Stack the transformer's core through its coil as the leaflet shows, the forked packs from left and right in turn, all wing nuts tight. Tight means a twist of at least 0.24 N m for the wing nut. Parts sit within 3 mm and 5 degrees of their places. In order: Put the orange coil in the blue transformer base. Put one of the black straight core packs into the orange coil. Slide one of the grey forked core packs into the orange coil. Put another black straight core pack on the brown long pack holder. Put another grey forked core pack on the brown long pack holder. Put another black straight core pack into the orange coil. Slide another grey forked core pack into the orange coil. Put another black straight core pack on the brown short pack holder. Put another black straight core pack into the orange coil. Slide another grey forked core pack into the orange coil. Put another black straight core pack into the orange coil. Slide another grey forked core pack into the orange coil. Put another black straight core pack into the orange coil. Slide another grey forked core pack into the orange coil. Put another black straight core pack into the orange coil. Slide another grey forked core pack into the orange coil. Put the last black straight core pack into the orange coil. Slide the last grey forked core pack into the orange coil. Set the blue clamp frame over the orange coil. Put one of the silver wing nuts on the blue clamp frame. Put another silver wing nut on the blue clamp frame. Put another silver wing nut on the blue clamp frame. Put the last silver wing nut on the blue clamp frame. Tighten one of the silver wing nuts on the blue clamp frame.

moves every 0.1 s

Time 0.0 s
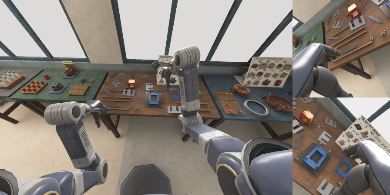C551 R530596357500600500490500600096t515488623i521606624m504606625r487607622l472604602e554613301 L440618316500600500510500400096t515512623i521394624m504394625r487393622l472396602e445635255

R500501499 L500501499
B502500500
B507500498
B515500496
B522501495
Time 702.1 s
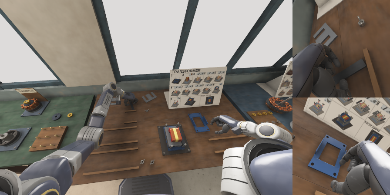C550 R603642315482598499492499600024t515520624i515574625m506543574r490541566l479539559e604598213 L470662373500600500406500465017t517476606i517432607m506456574r490460566l479461559e437616291

L499505499r500500501l500500501
L498505499r500500501l500500501
L498505499i500499500
L499504499
L499503499
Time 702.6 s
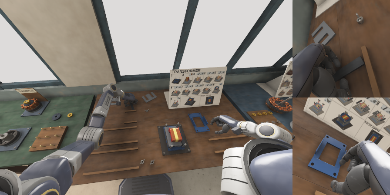C550 R603642315482598499492499600024t515520624i515574625m506543574r490541566l479539559e604598213 L469664373500600500407500464016t518475607i517431608m506456575r490460566l479461560e437616291

hold
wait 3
L499501499
L500502499
hold
L499502499
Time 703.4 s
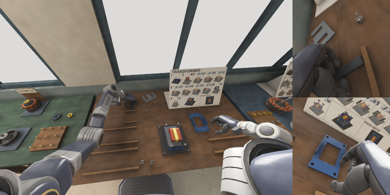C550 R603642315482598499492499600024t515520624i515574625m506543574r490541566l479539559e604598213 L469665373500600500406500465016t518475607i517431608m506456575r490460566l479461560e437616291

L499503499
Lt499500499
hold
L499502499499501500500
L499502499
L499502499500500500500i499500501
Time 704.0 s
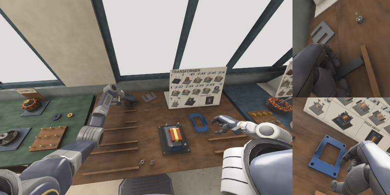C550 R603642315482598499492499600024t515520624i515574625m506543574r490541566l479539559e604598213 L469665373500600500406500465016t517475606i517431607m506456575r490460566l479461560e437616291

Lt501496501i500504501
Li500504501
Lt501496500i501505500
Lt500497500i500505500
Li500505500
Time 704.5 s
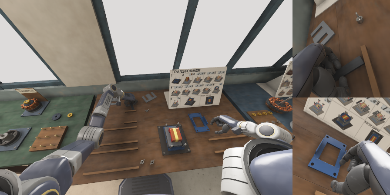C550 R603642315482598499492499600024t515520624i515574625m506543574r490541566l479539559e604598213 L469665373500600500406500465008t517470606i518437607m506457575r490460566l479461560e437616291

Lt500498500i500504500
Lt500498500i500499500
Lt500500499i500501499m500500499r500500499l500500499
Lt500498498i500504498m500500497r500500497l500500498
Lt500496498i501506498l501500497
Lm500500497r500500497
Lt501495498i501506498m500500497r500500497l501500497
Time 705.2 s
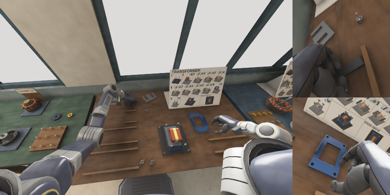C550 R603642315482598499492499600024t515520624i515574625m506543574r490541566l479539559e604598213 L469665373500600500406500465006t517469606i518439607m506456571r490460563l479461557e437616291

Li501507498m500500497r500500497
L499498499m500500497r500500497l500500498
L499495499m500500497r500500497l500500498
L500491499
L500488497500501500500m500500497r500499497l500499498
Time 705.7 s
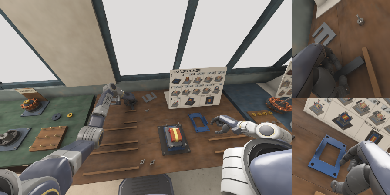C550 R603642315482598499492499600024t515520624i515574625m506543574r490541566l479539559e604598213 L469662372500600500406500465006t518469607i518439608m506456567r490460559l479461553e437616291

L500490492500503500500
L500495486500505500500m500500497
L500500481500506500500m500499498r499499499l500499499
L500500480500507500500
L500500480500507500500t500496499i501505499m500499499r500499499l500499499
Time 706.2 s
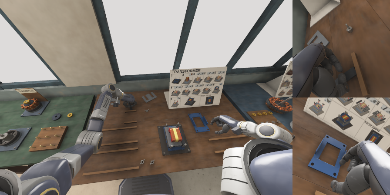C550 R603642314482598499492499600024t515520624i515574625m506543574r490541566l479539559e604598213 L470660365500600500403500475000t518464604i519445605m506455563r490458557l479459552e436619287

L500501481500507500500t500497500r500499499l500499499
L499501505500498500500t499499503i500502503m500501511r500501509l500502508
Lt499498502i500502502
Lt499498502r500501508
Lt500496500
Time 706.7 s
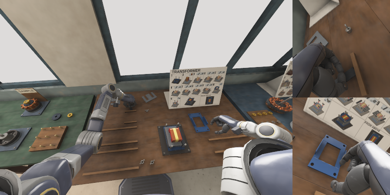C550 R603642315482598499492500600024t515520624i515574625m506543574r490541566l479539559e604598213 L470660365500600500403500474000t517461607i519448608m506457574r490460566l478461559e436619287

Lt500495500
L499500499t500499500i500499500
L498500501501499499500t500504500i499495500
L497501502501498499500t500511500i498488500
L496502503500497499500t500514501i498485500
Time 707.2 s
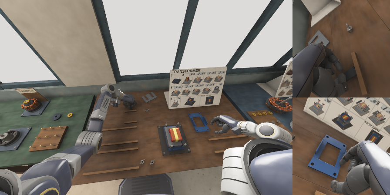C550 R603642315482598499492499600024t515520624i515574625m506543574r490541566l479539559e604598213 L469660366500600501404501473003t517466607i518440608m506456574r490460566l478461559e436619287

L495502504500496498500t500511500
L495502505501496498500
L495502504501497499500t500503499
L497502503500498499500
L498501502500498499500
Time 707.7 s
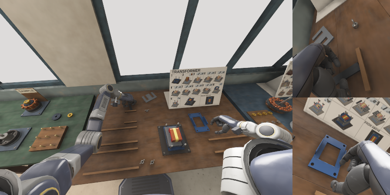C550 R603642315482598499492499600024t515520624i515574625m506543574r490541566l479539559e604598213 L467661369503600501406503467016t517475606i517431608m506456574r490460566l478461559e435619287

L499501500
hold
hold
L499502499
L499504499
L500505499
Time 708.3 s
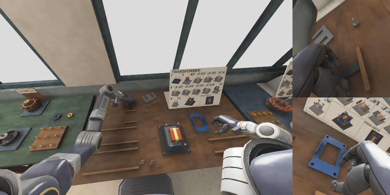C550 R603642315482598499492499600024t515520624i515574625m506543574r490541566l479539559e604598213 L467662369503600501406503466017t517475606i517431608m506456574r490460566l478461559e435619287

L500506500
L500506500
L499506500
L499505500
L499503500501500500500
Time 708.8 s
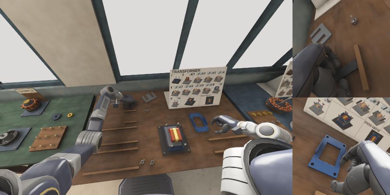C550 R603642315482598499492499600024t515520624i515574625m506543574r490541566l479539559e604598213 L467665369503600501406503466017t517475606i517431608m506456574r490460566l478461559e436619287

L499502499
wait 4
L499502499
hold
L500503499
hold
L499502499
Li500499500
hold
Lt499500501
hold
hold
Lt500495501i500505500
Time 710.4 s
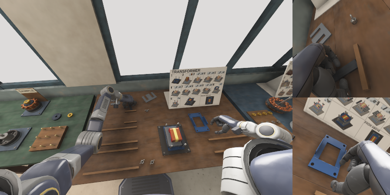C550 R603642315482598499492499600024t515520624i515574625m506543574r490541566l479539559e604598213 L467665369503600502406503466017t517475606i517431608m506456574r490460566l478461559e436619287

Lt500495500
Li501505500
Li501505500
Li501505500
L500502499t500499500i500505500
Lt501497500i499500500
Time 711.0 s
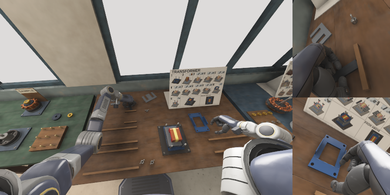C550 R603642315482598499492499600024t515520624i515574625m506543574r490541566l479539559e604598213 L467665369503600502406504466007t517470606i518439608m506456574r490460566l478461559e436619287

Lt501500499i500501499
Lt501497499i501503498m500500498r500500498l501500498
Li501505498m500500497r500500497
Lt500496499i501505498m500500497l501499497
Li501506498m500500497r500500497
Lm500500497r500500497l500500498
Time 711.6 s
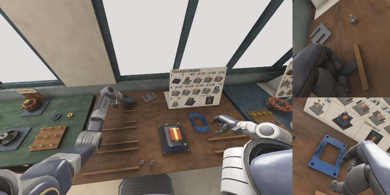C550 R603642315482598499492499600024t515520624i515574625m506543574r490541566l479539559e604598213 L467665369503600502406504466006t518469606i518439608m506456570r490460562l479460556e436619287

Lm500500497l500500498
Lm500500497r500500497l500500498
L499500500
L500499500m500500497r500499497l500499498
L500497500
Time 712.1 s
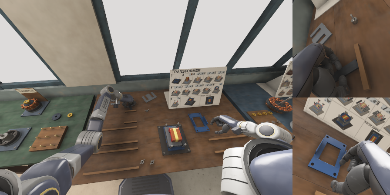C550 R603642315482598499492499600024t515520624i515574625m506543574r490541566l479539559e604598213 L467665369503600502406503466006t518469606i518439608m506456566r490459558l479460553e436619287

L500495499m500500497r500499498l500499498
L499493499
L499494499
L499496499m500499499r499499499l500499499
L499499498
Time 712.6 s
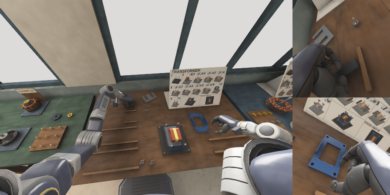C550 R603642315482598499492499600024t515520624i515574625m506543574r490541566l479539559e604598213 L467662369503600502406504466006t518469607i518439608m506456563r490458557l478458551e435619287

L500500495500501500500
L501500493500504500500
L501501491500505500500
L501500491500505500500
L502500491500505500500
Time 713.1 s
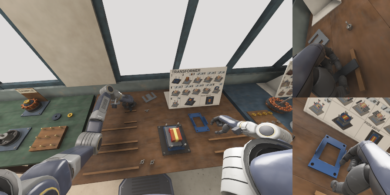C550 R603642315482598499492499600024t515520624i515574625m506543574r490541566l479539559e604598213 L468662366503600502404503473006t518469607i518439608m506455563r490458556l478458551e435620286

L502501491500505500500
L502501491500505500500
L502501491500505500500
L503501491500505500500
L502501490500505500500
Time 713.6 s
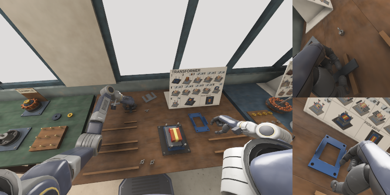C550 R603642315482598499492499600024t515520624i515574625m506543574r490541566l479539559e604598213 L470662361503600501402503483006t517468606i518439608m506455563r490458556l478458551e435621285

L501501492500504500500
L500503495
hold
hold
L499500499500500500500
hold
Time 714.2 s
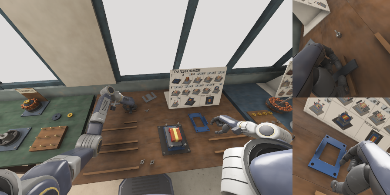C550 R603642315482598499492499600024t515520624i515574625m506543574r490541566l479539559e604598213 L470661360503600501401503485006t517468606i518439608m506455563r490458556l478458551e435621284

hold
hold
Lt500498499i500505497r500499499
Lt500499499i500502499
Lt500501500i500499500r500501500
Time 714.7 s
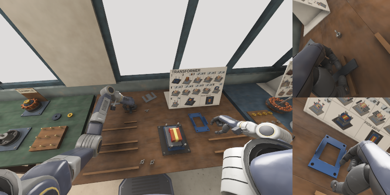C550 R603642315482598499492499600024t515520624i515574625m506543574r490541566l479539559e604598213 L470661360503600502401503485006t517468606i518438608m506455563r490457556l478458551e435621284

Lt500502500i500498500r500501500
Lt500504501i500497500
Lt500505501i500496500
Lt500505501i500494500m500501504r500501502l500502503
Lt500503499i499495499m500502507r500501506l500501503
